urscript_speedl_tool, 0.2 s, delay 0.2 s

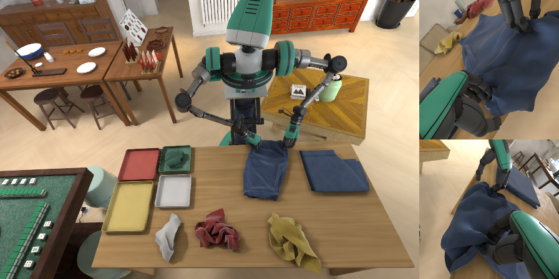R 185 1073 763, 5 100 -1, 97 -5 -25, 3, tips 14 44 123, 20 61 125, 4 61 126, -13 53 121, -28 56 109. L 389 1086 783, -3 100 -5, 46 5 88, 40, tips 15 -19 124, 21 -74 126, 4 -74 125, -12 -75 121, -28 -77 109. Base. Camera 1108, -7 79 61, 100 9 0

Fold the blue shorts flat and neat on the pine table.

speedl(in_tool([0.000, 0.000, 0.000, 0.00, 0.00, 0.00]), a=5) # right
rq_move(255) # right
set_thumb([0.000, 0.000, 0.000]) # right
set_index([0.000, 0.000, 0.000]) # right
set_middle([0.000, 0.000, 0.000]) # right
set_ring([0.000, 0.000, 0.000]) # right
set_little([0.000, 0.000, 0.000]) # right
speedl(in_tool([-0.001, 0.001, 0.010, 0.00, 0.00, 0.00]), a=5) # left
rq_move(148) # left
set_thumb([0.000, 0.000, 0.000]) # left
set_index([0.000, 0.000, 0.000]) # left
set_middle([0.000, 0.000, 0.000]) # left
set_ring([0.000, 0.000, 0.000]) # left
set_little([0.000, 0.000, 0.000]) # left
set_base([0.000, 0.000, 0.00])
